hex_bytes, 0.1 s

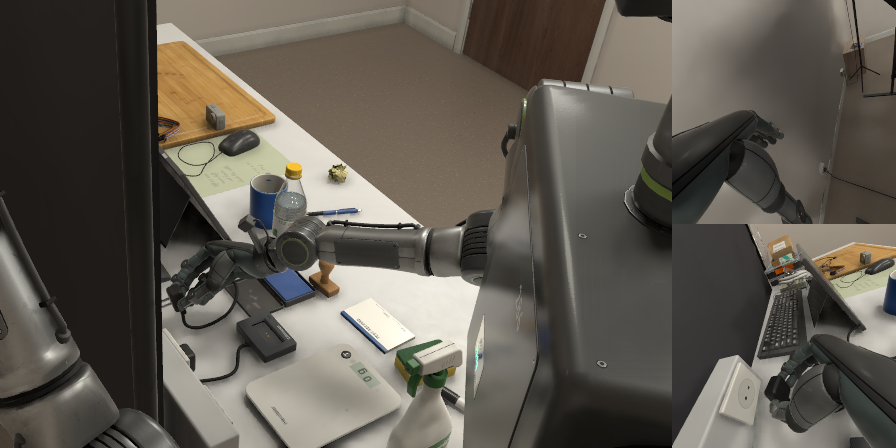R -167 959 1097, -66 62 -42, -39 19 90, 30, tips 19 33 148, 25 80 149, 5 80 149, -15 73 145, -33 75 130. L -388 533 566, 0 100 0, 99 0 -16, 114, tips 18 13 147, 25 -124 148, 5 -124 149, -15 -125 145, -33 -123 122. Camera 1787, 6 58 81, 99 -11 0

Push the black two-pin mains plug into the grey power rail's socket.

80580580B8248327B6DE4800800800800800800800800800800800800800800800800800800800800800000800800800800800800800800800800800800800800800
